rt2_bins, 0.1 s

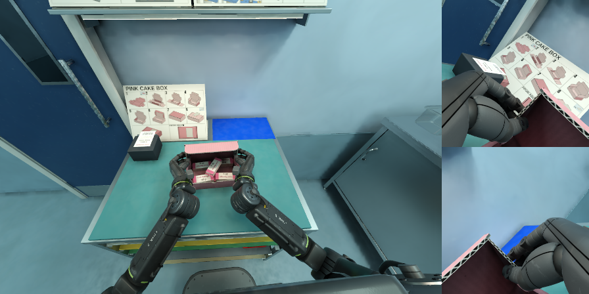R 516 -104 1012, 88 43 -21, 45 -89 5, 3, tips 14 36 103, 18 53 108, 4 51 108, -11 45 102, -23 40 91. L 513 89 1014, 87 -44 -21, -46 -89 -4, 4, tips 15 -37 103, 19 -54 108, 3 -53 108, -11 -46 102, -23 -40 92. Base. Head -5 46. Camera 131 -8 1451, 69 -6 -72, -9 -100 0

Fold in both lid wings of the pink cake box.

0 126 128 126 128 126 128 255 128 128 128 128 128 128 128 128 128 128 128 128 128 128 128 126 128 126 128 126 127 254 128 128 128 128 128 128 128 128 128 128 128 128 128 128 128 128 128 128 128 128
